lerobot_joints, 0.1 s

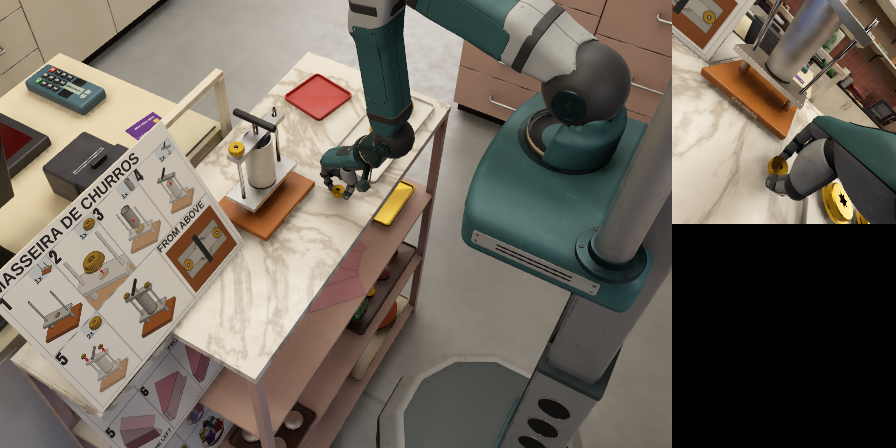R joints 6 70 123 -49 0, 466 -25 21, 0 0 -100, 99 -10 0, 12, tips 15 28 124, 15 65 126, 7 44 63. Torso joints 938. Base. Camera -27 812 1135, 32 -53 -78, -86 -51 0
{"j1.pos": 5.7, "j2.pos": 69.8, "j3.pos": 122.6, "j4.pos": -49.4, "j5.pos": 0.3, "grip.pos": 13, "thumb_x.pos": 15.1, "thumb_y.pos": 27.7, "thumb_z.pos": 124.5, "index_x.pos": 15.0, "index_y.pos": 65.2, "index_z.pos": 125.7, "middle_x.pos": 6.9, "middle_y.pos": 44.2, "middle_z.pos": 63.2, "t1.pos": 937.6, "forward.pos": 0.0, "left.pos": 0.0, "turn_left.pos": 0.0}

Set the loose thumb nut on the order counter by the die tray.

{"j1.pos": 5.7, "j2.pos": 70.1, "j3.pos": 122.4, "j4.pos": -49.6, "j5.pos": 0.3, "grip.pos": 0, "thumb_x.pos": 16.4, "thumb_y.pos": 40.3, "thumb_z.pos": 121.4, "index_x.pos": 16.9, "index_y.pos": 52.4, "index_z.pos": 122.6, "middle_x.pos": 6.9, "middle_y.pos": 44.3, "middle_z.pos": 63.1, "t1.pos": 937.6, "forward.pos": 0.1, "left.pos": 0.0, "turn_left.pos": 0.0}
